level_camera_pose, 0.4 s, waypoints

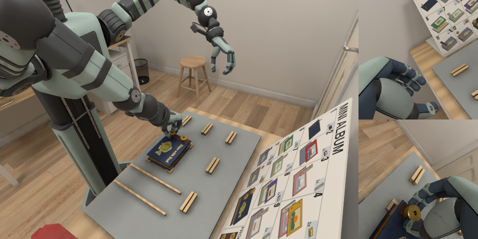R -65 481 519, 0 100 0, 60 0 80, 17, tips 9 25 103, 20 53 104, 6 55 104, -8 34 53. L 121 341 685, -23 91 -35, -83 0 56, 30, tips 13 -18 104, 18 -61 105, 3 -61 105, -11 -61 102. Base. Camera 534, -5 63 77, 100 8 0
R484620380500600500560500580017t500500500i500500500m500500500r500500500 L530585421477591465417500556030t500500500i500500500m500500500r500500500 B500500500

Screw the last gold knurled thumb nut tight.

R484621380500600500586500551001t509526489i498489497m499488496r500500497
